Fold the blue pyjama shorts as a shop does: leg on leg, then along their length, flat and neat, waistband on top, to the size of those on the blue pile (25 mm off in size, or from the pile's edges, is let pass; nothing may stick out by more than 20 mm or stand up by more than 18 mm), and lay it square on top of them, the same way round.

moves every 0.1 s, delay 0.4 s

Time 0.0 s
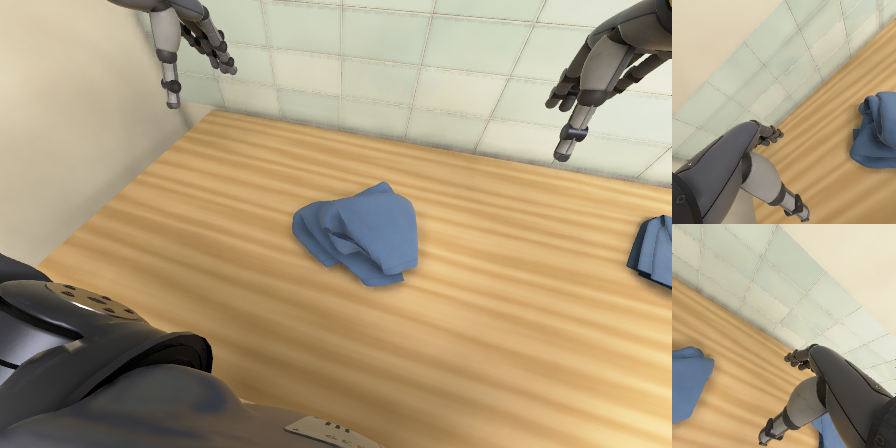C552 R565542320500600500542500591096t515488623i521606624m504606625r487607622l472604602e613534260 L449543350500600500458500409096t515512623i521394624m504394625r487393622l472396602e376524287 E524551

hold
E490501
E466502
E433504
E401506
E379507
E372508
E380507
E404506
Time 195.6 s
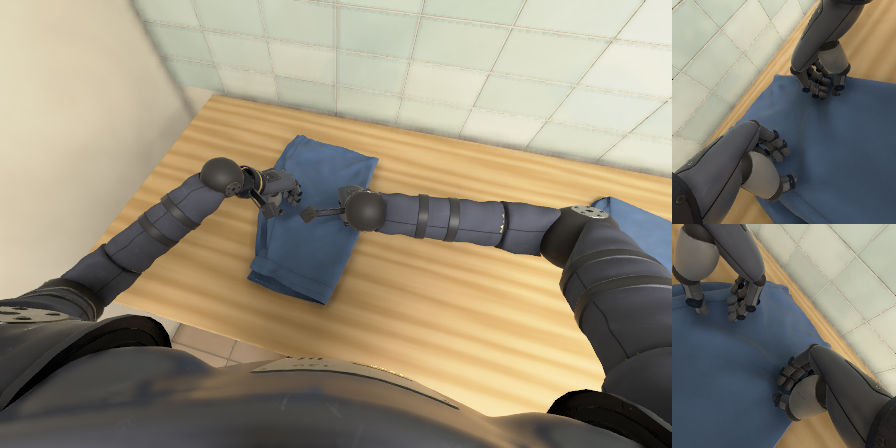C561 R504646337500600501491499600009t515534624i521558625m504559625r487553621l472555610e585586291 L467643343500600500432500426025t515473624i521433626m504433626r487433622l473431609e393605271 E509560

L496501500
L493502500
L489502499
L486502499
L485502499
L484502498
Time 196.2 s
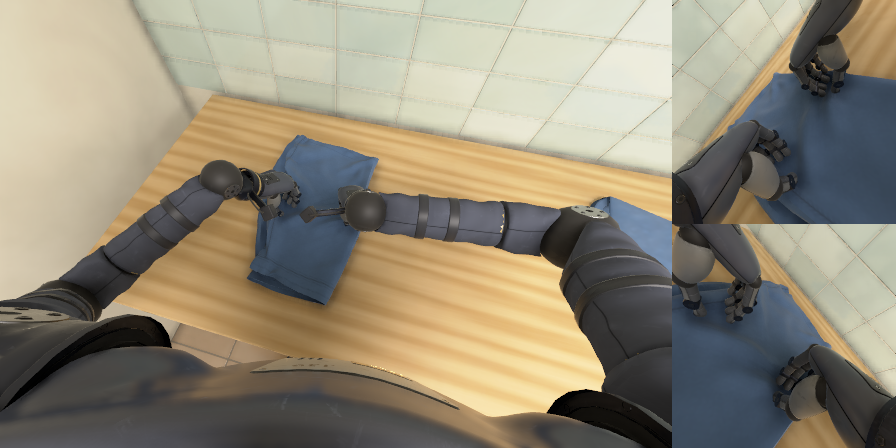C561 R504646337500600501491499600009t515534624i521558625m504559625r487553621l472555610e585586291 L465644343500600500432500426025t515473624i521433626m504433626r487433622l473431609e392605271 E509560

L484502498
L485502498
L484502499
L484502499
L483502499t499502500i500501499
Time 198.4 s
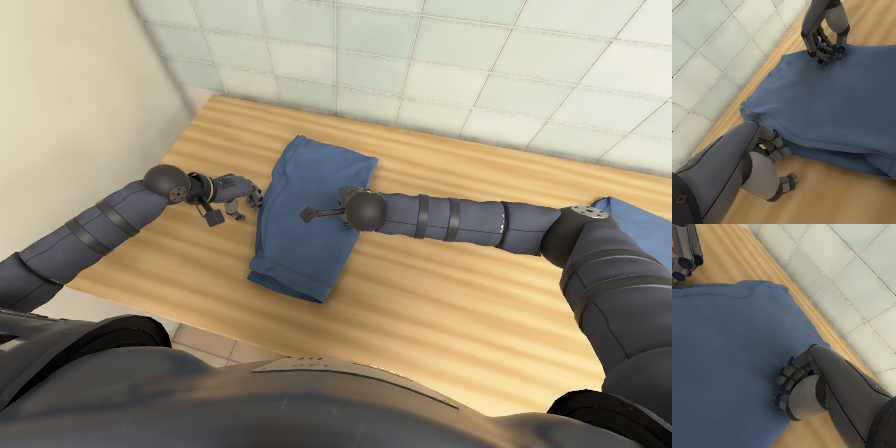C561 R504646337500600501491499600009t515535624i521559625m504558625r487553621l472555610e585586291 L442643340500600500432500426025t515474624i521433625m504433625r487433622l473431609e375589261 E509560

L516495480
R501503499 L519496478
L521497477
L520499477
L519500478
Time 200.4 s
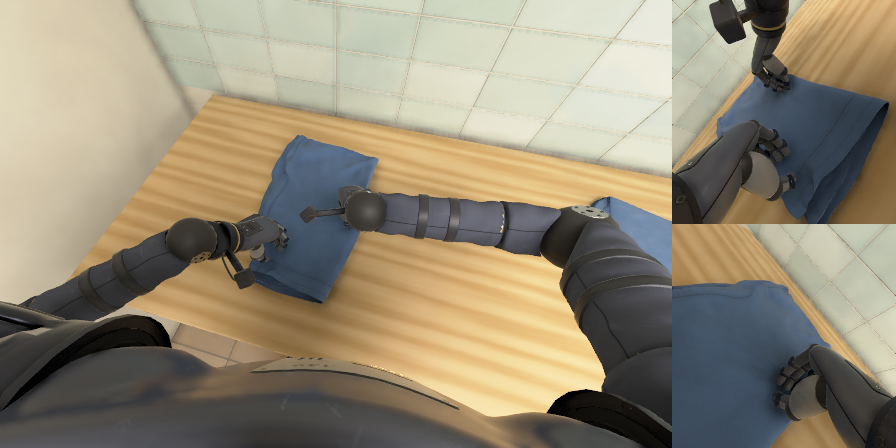C561 R504646336500600501491499600009t515535624i521559625m504559625r487553621l472555610e585586291 L460644312500600500432500427022t515471624i521434625m504433625r487437622l472434609e377595250 E509560

L499501497i500499501r500502500l500502500
L499500495t500503501
L499500494
L499501494t500503501
L498501493l500501500
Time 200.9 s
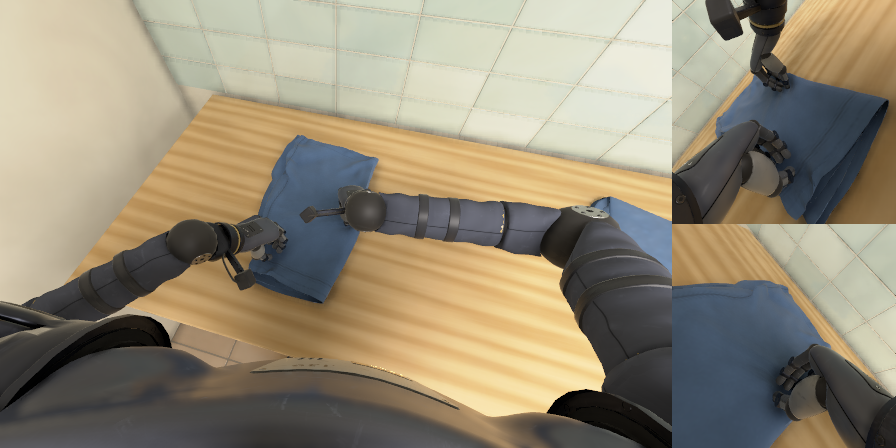C561 R504646336500600501491499600009t515535624i521559625m504559625r487553621l472555610e585586291 L460645312500600500432500427012t516464623i520438624m504436625r487439622l472437609e377595249 E509560

L498501493r500501500
L498502494
L499502495
L499501497
hold
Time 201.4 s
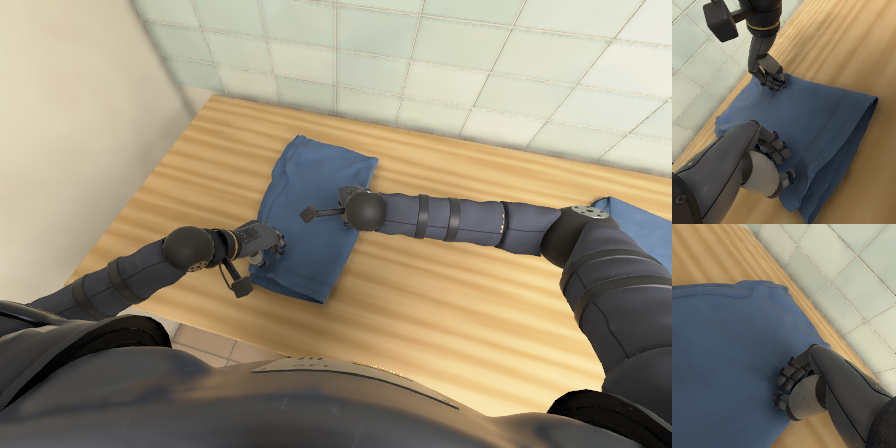C561 R504646336500600501491499600009t515535624i521559625m504559625r487553621l472555610e585586291 L459645309500600500432500427016t515468624i520437625m504437625r487441622l472439609e376594247 E509560

Li501500500
hold
L500499500
L500494500
L500488500
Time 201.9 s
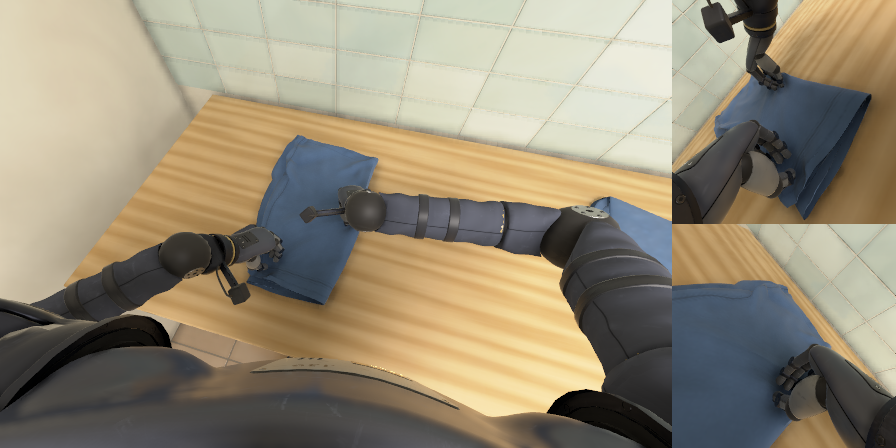C561 R504646336500600501491499600009t516535624i521559625m504559625r487553621l472555610e585586291 L459645307500600500432500427015t515467624i521437625m504437625r487441622l472440609e375592245 E509560

L500482501
L499478502
L496480505500503500500t500504500i500497500m500497500r500491499l500491500
L494483508500505500500
L502506498500498500500
hold
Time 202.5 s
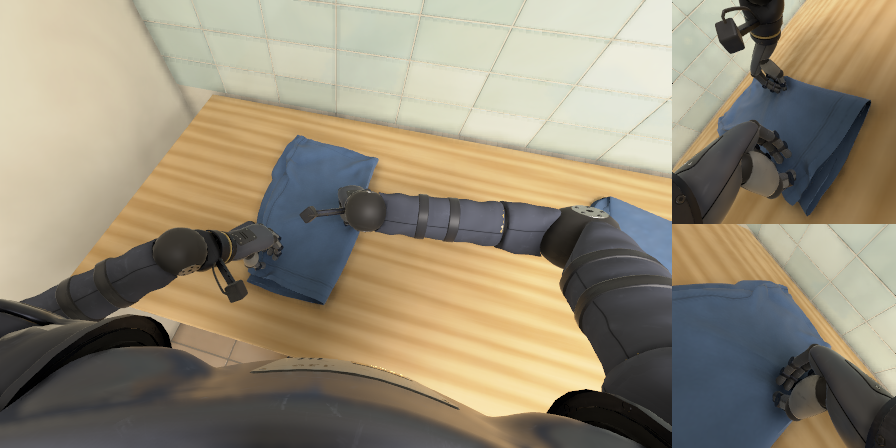C561 R504646336500600501491499600009t515535624i521559625m504559625r487553621l472555610e585586291 L459642306500600500432500427017t515469624i521437625m504437625r487441622l472440609e374591247 E509560

hold
hold
hold
R500501499r500501500l500501500 L496496506t500494500i500506500m500506500r500506500l500507500
R501497499t500497500i500503500m500503500r500505501l500505500 L491490513500501500500t500497500i500503500m500500501l500505500
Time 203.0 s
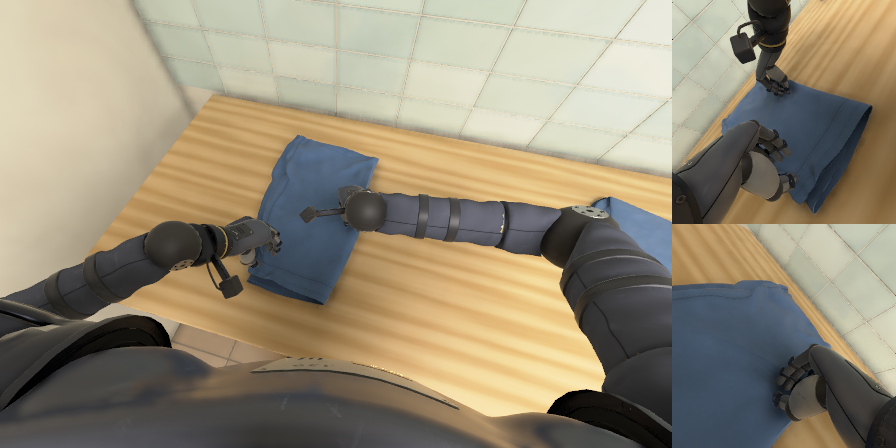C561 R504646336500600501491499600009t515534624i521558625m504559625r487553621l472555610e585586291 L458637307500600500432500427024t515473624i521434625m504434625r487433621l472431609e373589248 E509560

R500492500499499500500t500494501i500506501m500506500r500509500l500509500 L485486520t501486496i499506498m500503499l500505500
R500487501499498500500t500493501i500507501m500507500r500512500l499511500 L481484526500501500500t500497500i500504500m500505500r500504500l501505500
R500486500i500505500l500509500 L482484529i500503501m500505500r500504500
R500488499500499500500 L485486530500501500500t499503502r500504500
R500490499500498500500 L489490529t500499501i500503500m500504500
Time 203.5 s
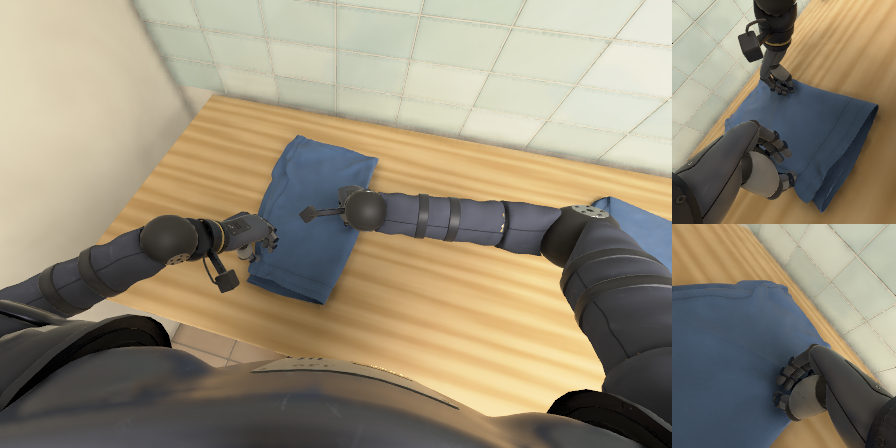C561 R504645336500600500491500600011t515534624i521559625m504559625r487555621l472557610e585585291 L456635309500600500431500427017t515469624i521437625m504437625r487437621l472436609e371586250 E509560

R500492499500497500500 L492495529t500497501m500503500
R497493498500495500500 L495499531500499500500t501487496i499508497m500504498
R494494495500493500500 L496500534500498500500t500498500i500501500m500501500
R490495492500492500500 L498501536500498500500
R487495491500492500500 L500501538500498500500m500499501
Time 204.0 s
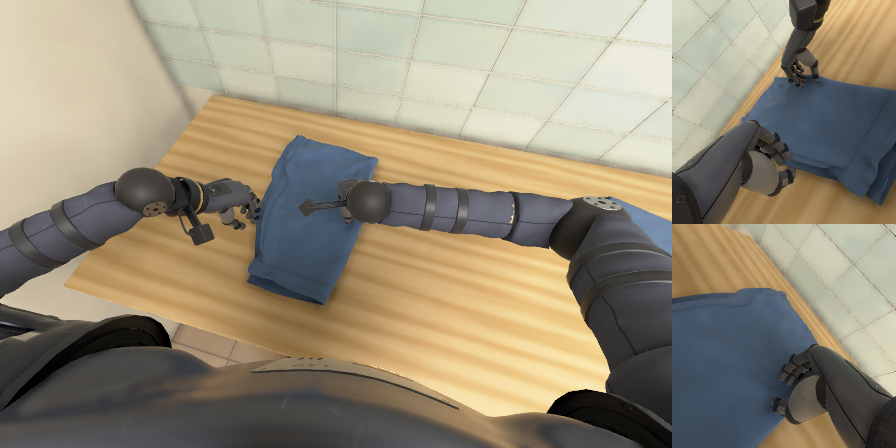C561 R504639336500600499488501599024t515527625i521566625m504566625r487567622l472568610e586582293 L448628323500600500430500429010t515466624i521441626m504441625r487442621l473441609e368577258 E509560

R484495489500492500500 L502501539500497500500
R482496487500492500500 L503501540501497500500
R480497485499492500500 L504502539501497500500
R478497485499492500500 L504502538501497500500
R477497484500492500500 L505502537
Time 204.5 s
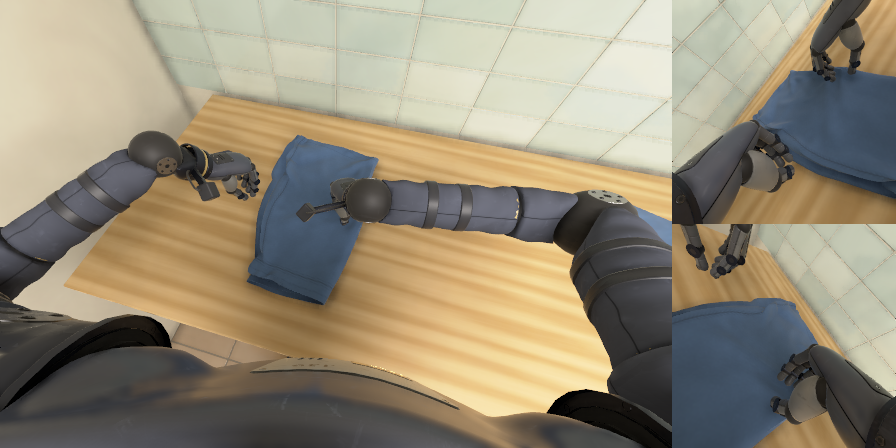C561 R501636333500600500476500597024t515527625i521566625m504566625r487567622l473569610e586580294 L446627342500600499432499427002t515461624i521444625m504444625r487443621l473441609e375586269 E509560

R477497484500492500500 L507502535500498500500
R476498485500492500500 L508503531500497500500
R475499485500492500500 L509504528501497501500
R472501484500492501500e478507502 L510505525501497500500
R467504483500492501500 L511507523501497500500
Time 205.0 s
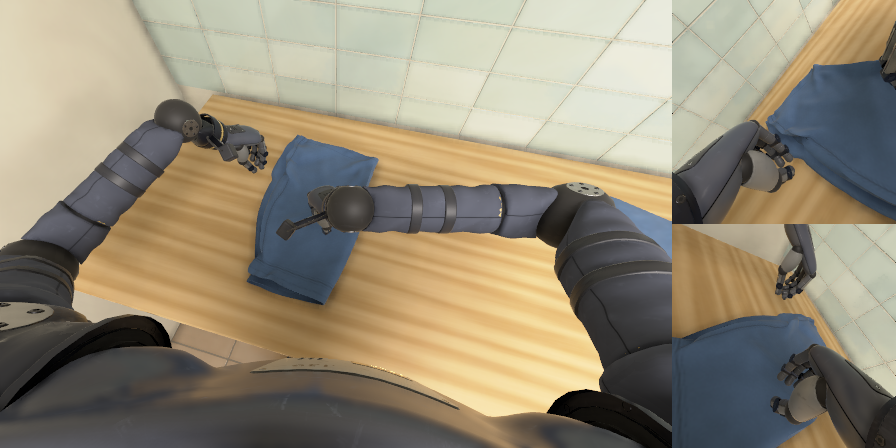C561 R488633325500600499460501592024t515527625i521566625m504566625r487567622l473569610e579579297 L448629366500600499436500423004t515462624i521444625m504444625r487443621l473441609e388593283 E509560

R464508483500492500500 L512511521501497500500
R465511484500492500500 L511515519501497500500
R474515488500493500500 L508520513
R486517493500494501500 L505522507501499500500
R495518496 L502522502500499500500
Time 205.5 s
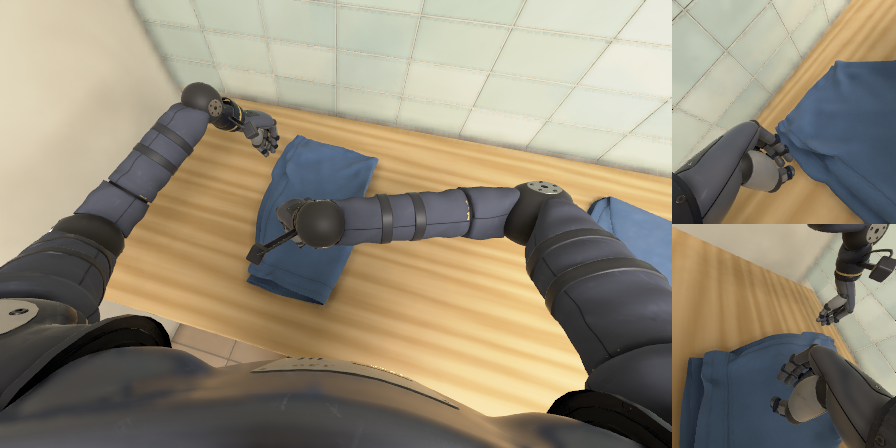C561 R475634317500600499448501585024t515527625i521566625m504566625r487567622l473569610e567582299 L453631380500600499439499420004t515462624i521444625m504444625r487443621l473441609e400594295 E509560

R499516499500499500500 L501519500
R500509500 L500511500
R500502500
hold
hold
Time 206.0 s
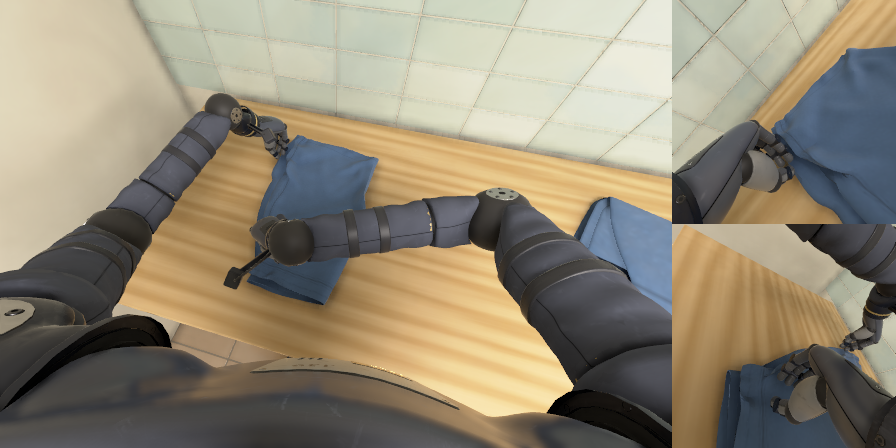C561 R461642311500600499437501578024t515527625i521566625m504566625r487567622l473569610e558585298 L457642388500600499443500418004t515462624i521444625m504444625r487443621l473441609e408597298 E509560

R500500500
L500501499
L500502499
L500502500
L501502500
L501503500
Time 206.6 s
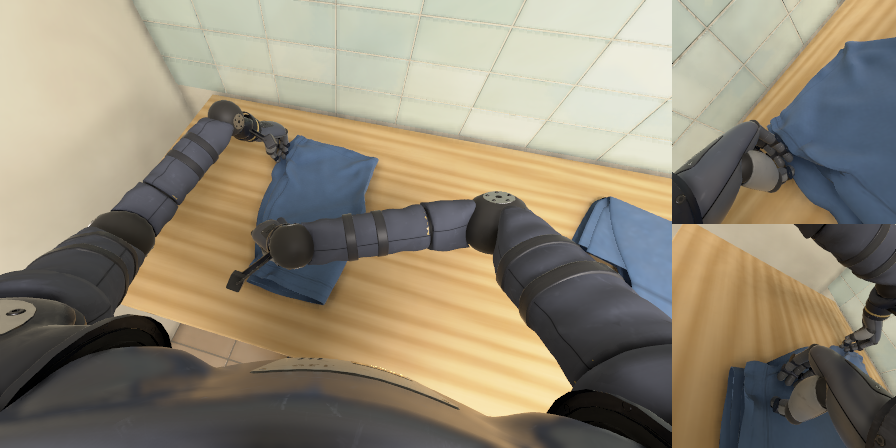C561 R461645310501600499437501577024t515527625i521566625m504566625r487567622l473569610e557586298 L457645388500600499443500418004t515462624i521444625m504444625r487443621l473441609e409598297 E509560

L500503500
hold
L500502500
hold
Lm500499501
